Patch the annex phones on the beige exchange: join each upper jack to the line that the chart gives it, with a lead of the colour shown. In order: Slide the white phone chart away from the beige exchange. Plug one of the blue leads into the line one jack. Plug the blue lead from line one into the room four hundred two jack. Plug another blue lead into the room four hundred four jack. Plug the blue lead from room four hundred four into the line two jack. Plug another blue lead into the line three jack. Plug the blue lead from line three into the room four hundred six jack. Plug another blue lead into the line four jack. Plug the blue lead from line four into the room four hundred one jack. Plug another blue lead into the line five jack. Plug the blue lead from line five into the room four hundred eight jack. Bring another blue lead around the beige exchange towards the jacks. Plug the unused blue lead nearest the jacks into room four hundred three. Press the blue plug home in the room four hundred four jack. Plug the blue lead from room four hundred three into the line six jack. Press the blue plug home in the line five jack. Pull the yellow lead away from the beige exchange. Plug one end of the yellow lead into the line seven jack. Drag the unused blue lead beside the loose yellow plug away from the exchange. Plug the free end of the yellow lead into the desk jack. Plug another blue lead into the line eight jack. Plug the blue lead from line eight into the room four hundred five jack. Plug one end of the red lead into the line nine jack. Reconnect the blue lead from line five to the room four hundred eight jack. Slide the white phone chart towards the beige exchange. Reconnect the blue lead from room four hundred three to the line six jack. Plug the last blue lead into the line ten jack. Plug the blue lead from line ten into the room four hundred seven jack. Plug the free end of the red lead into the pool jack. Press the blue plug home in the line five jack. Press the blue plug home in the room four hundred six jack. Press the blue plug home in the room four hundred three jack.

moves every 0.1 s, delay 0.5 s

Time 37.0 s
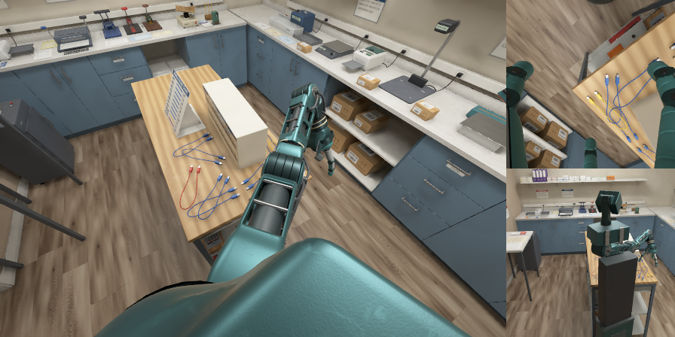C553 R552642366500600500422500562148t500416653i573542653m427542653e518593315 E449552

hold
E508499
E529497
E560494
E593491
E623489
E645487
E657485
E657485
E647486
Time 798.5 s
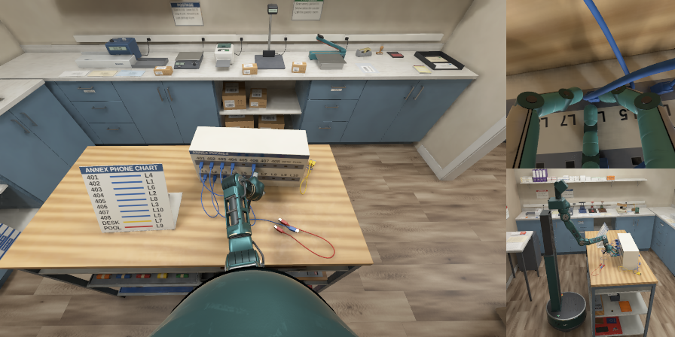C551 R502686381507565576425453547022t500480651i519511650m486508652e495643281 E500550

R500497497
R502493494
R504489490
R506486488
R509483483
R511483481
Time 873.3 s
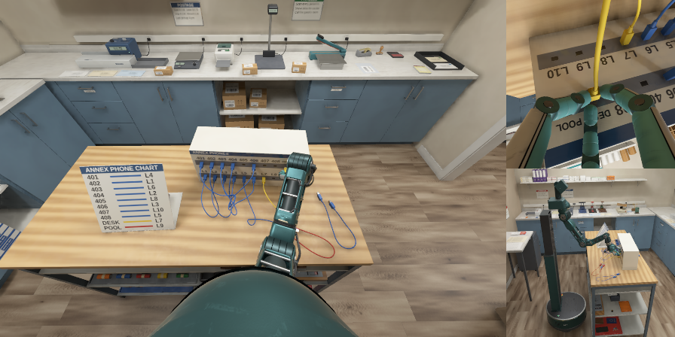C551 R538663380481568571428442537014t500492652i519511656m486508652e517638287 E500550

R500500505
R500500505
R500500505
hold
hold
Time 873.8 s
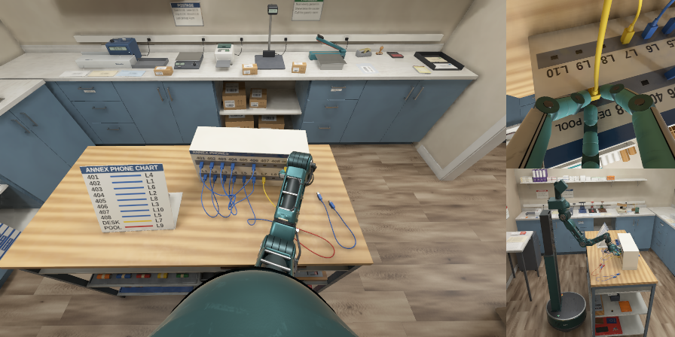C551 R538663381481568571428442537014t500492652i519511656m486508652e517638288 E500550

hold
R500501504
hold
R500500504
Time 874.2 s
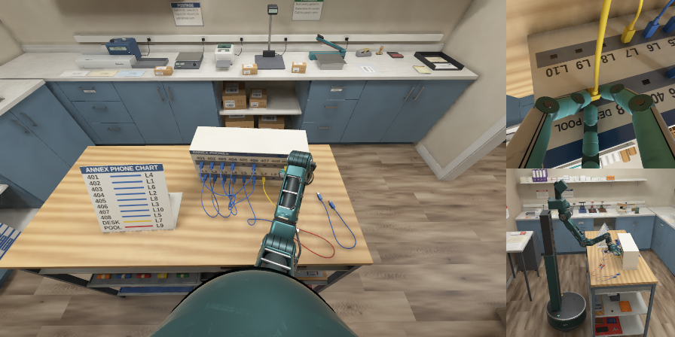C551 R538663382481569570428442537014t500492652i519511656m486508652e517637289 E500550

R500500504
hold
hold
hold
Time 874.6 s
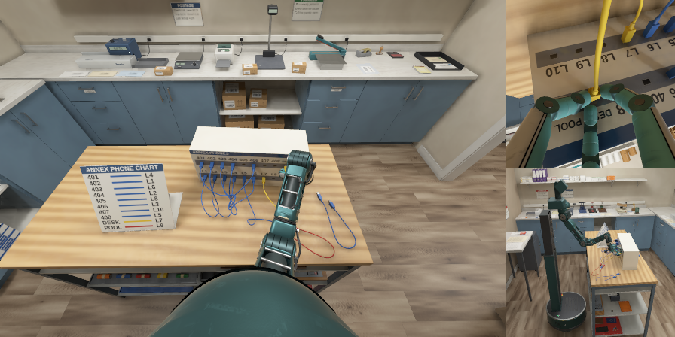C551 R538663382481569570428442537014t500492652i519511656m486508652e517637290 E500550

R500500502
R500500501
hold
hold
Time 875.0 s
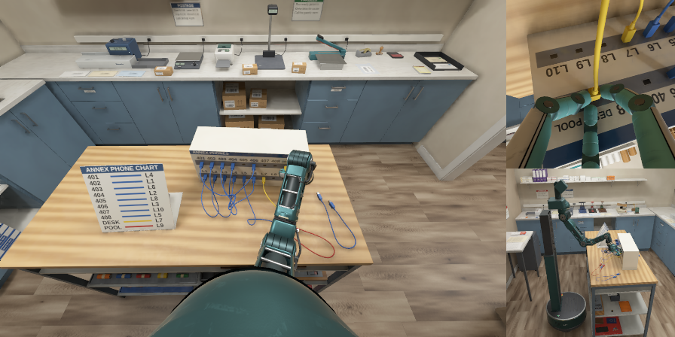C551 R538663382481569570428442537014t500492652i519511656m486508652e517637290 E500550

Rt500490500i502501500
Rt500489498i504502500
Rt500489497i505503500
Rt500495500i503502500
Rt500501502i501501498
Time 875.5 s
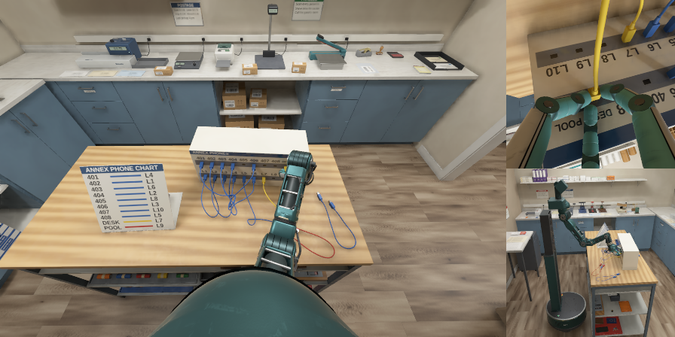C551 R538663382481569570428442537014t500492652i519511656m486508652e517637289 E500550

Rt500503502i500500497
Rt500503501
Ri501500498
hold
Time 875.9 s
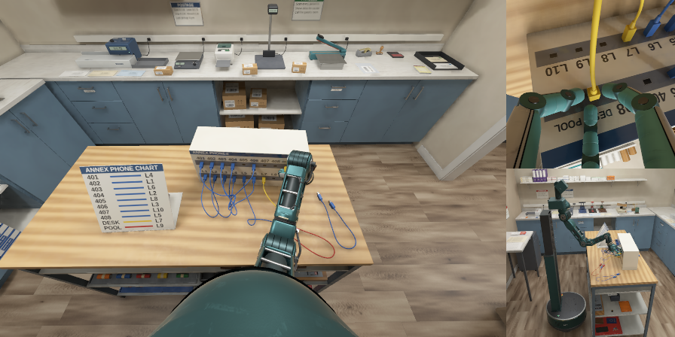C551 R538663382481568571428442537024t500481650i523513656m486508652e517637289 E500550

Rt500501500
hold
hold
R499500496500501500500
R498501493500502500500
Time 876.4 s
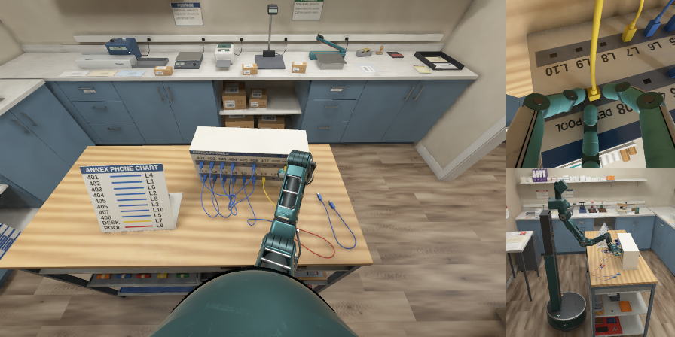C551 R538663382481568571428442537023t500483652i523513653m486508652e517637289 E500550

R497502491501505500500
R496502492502506500500
R496502494502507500500
R496502496501506501500
R498501499501504501500
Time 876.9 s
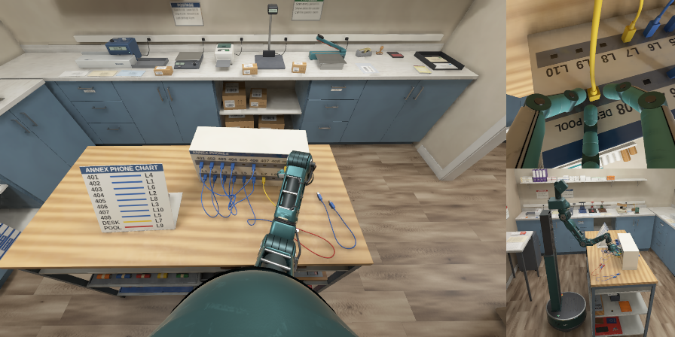C551 R538663381482568571428442538023t500484652i523514652m486508652e517637289 E500550

R499501500
hold
hold
R500499499
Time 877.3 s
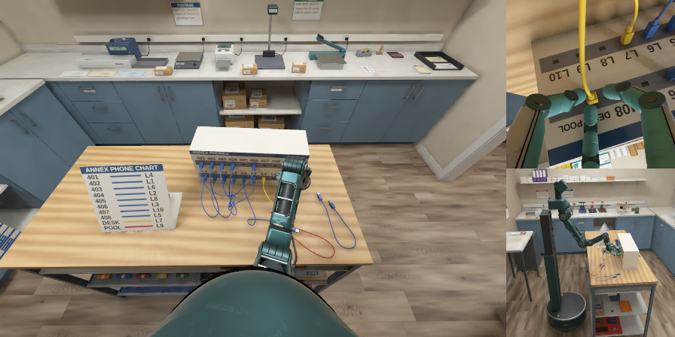C551 R536663378488567574431441543023t500484652i523514652m486508652e515640285 E500550

hold
hold
hold
Rt500507500i491495501
Ri488493499
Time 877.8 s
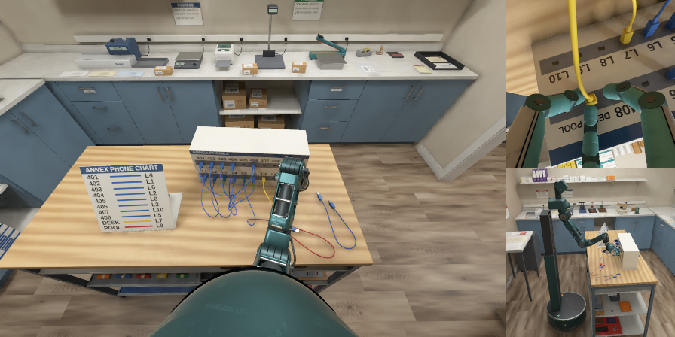C551 R536664378489566574433440544023t500484652i523514652m486508652e514641284 E500550

Ri487493497
Rt500503500i486492495
Rt500504500i488493495
Rt500505499i486492494
Rt500506499i486492493
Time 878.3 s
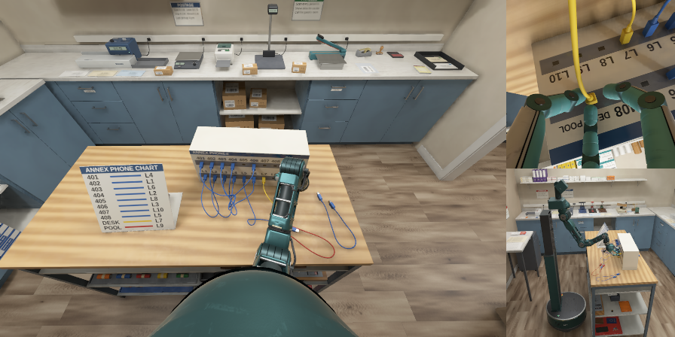C551 R536664378489566574433440544020t500486652i522513653m486508652e514641284 E500550

Rt500507497
Rt500508495
Rt500509493
Rt500510492
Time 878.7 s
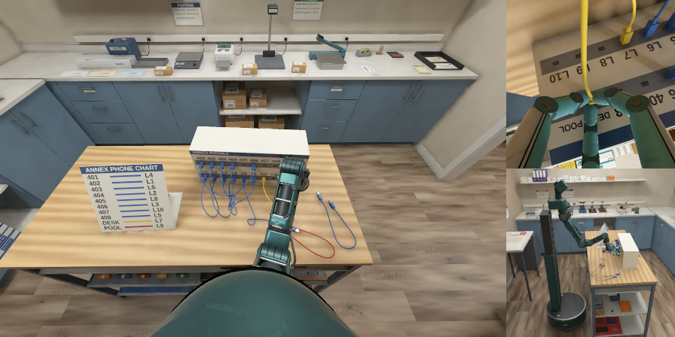C551 R536664378489566574433440544008t500490653i510506651m486508652e514641284 E500550

hold
hold
R500499503
R501499505
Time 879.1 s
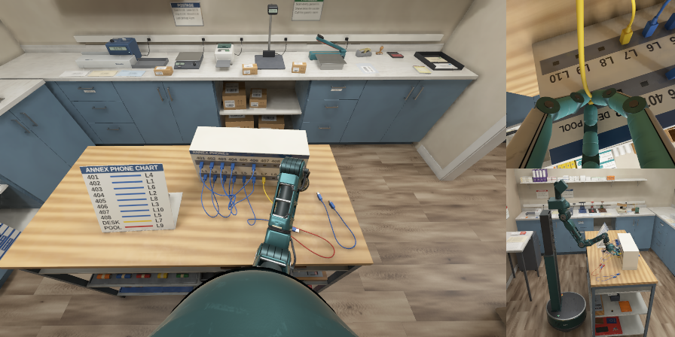C551 R536664378489566574433440544007t500490653i508505652m486508652e514641284 E500550

R501499507
R500500509
R500500510
R500500511
R501500511
R501500510
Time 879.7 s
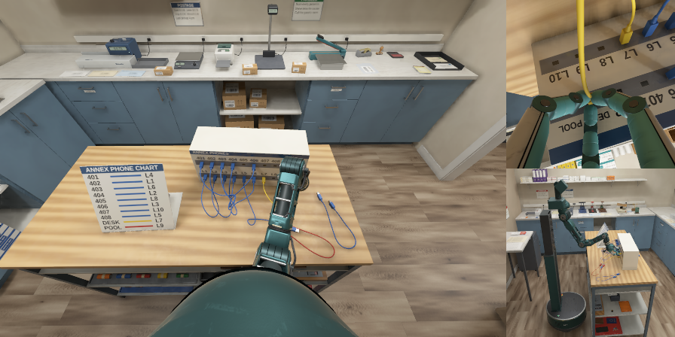C551 R536663378489566574433440544007t500490652i508505651m486508652e514640285 E500550

R501499510t500502501
R501499511t500504502
R501500511t500507502
Rt500511499
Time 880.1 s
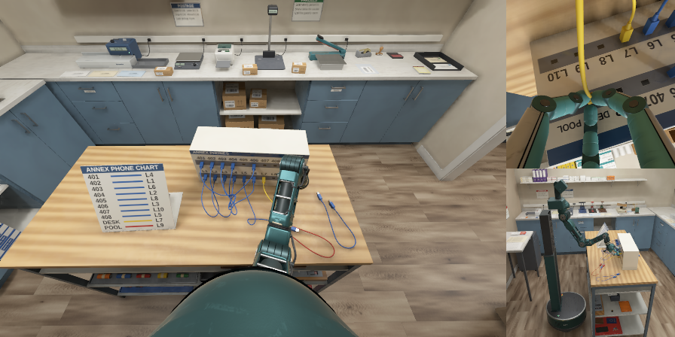C551 R536663380489567574433440544007t500490652i508505651m486508652e514639287 E500550

Rt500514495
Rt500515490
hold
R500500507
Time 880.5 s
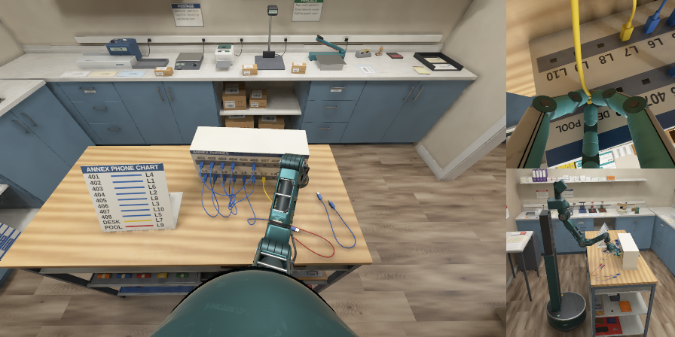C551 R536663381489567574433440544008t500488654i508505652m486508652e515639288 E500550

R500500504
R500501502
R499501500
R499500500
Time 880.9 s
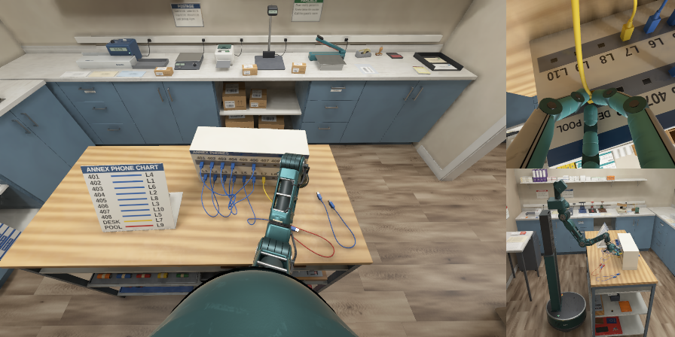C551 R536663381489567573433441544008t500490655i509505652m486508652e515639289 E500550

R499500500
hold
hold
hold
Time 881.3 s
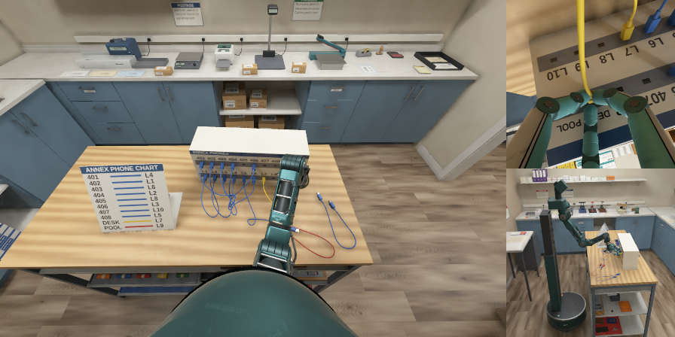C551 R536663380489566574433440544008t500490654i509505652m486508652e514639286 E500550

hold
Rt500488499i509505499
Rt500489498
Rt500489497i509505499
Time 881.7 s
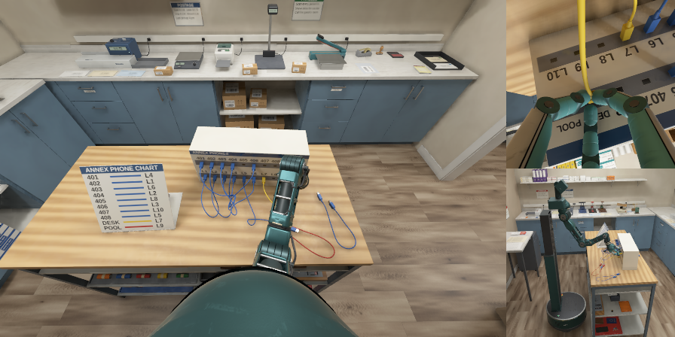C551 R536663380489566574433440544007t500491653i509505652m486508652e514640286 E500550

Rt500494500i511506501
Rt500500501i506504501
Rt500502502
Rt500503501i500500501
hold
Rt500501500
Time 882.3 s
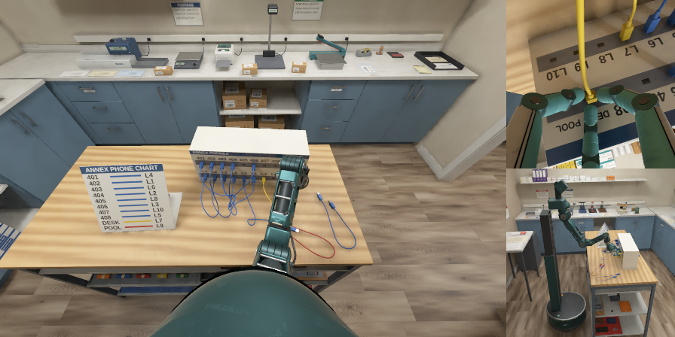C551 R536663380489566574433440544020t500481651i517510651m486508652e514640286 E500550

hold
hold
R500494495
R500486488
R503478480500501499500
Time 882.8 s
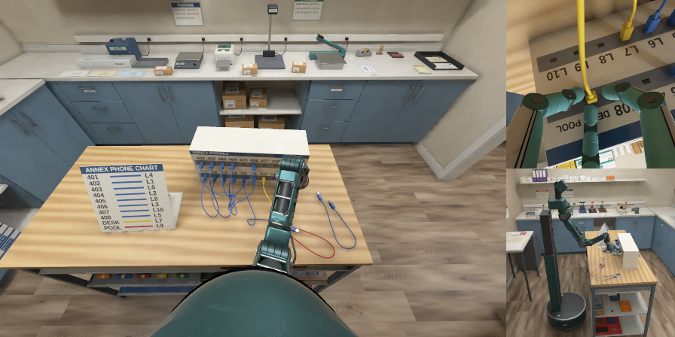C551 R536663380489566574433440544023t500482652i522513652m486508652e514640286 E500550

R509474476
R520479477499503499500
R530486481499504498500
R536492487499505498500
R539496491500505498500
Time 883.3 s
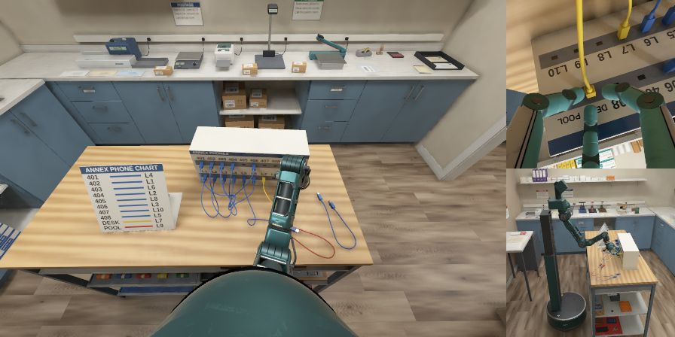C551 R536659376490566574433440544023t500482652i522513652m486508652e514640285 E500550

R540499495500505498500
R540502498500505498500
R539504502500505498500
R539508503499504497500
